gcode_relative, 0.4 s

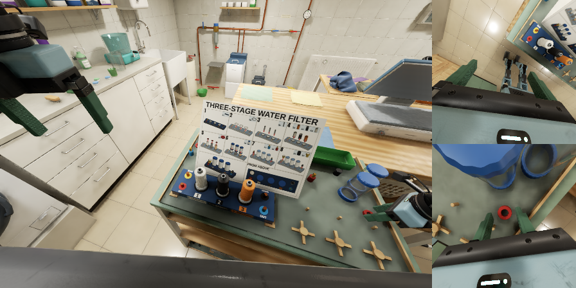R 356 -517 890, 22 13 -97, 51 -86 0, 48. L 343 277 1232, 0 0 -100, 11 -99 0, 110. Base. Head 3 45. Camera 151 4 1394, 71 4 -71, 5 -100 0

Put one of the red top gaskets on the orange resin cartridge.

T1 G91 G1 X-0.2 Y0.1 Z-9.9 A0.0 B-0.4 C0.5 S48.4
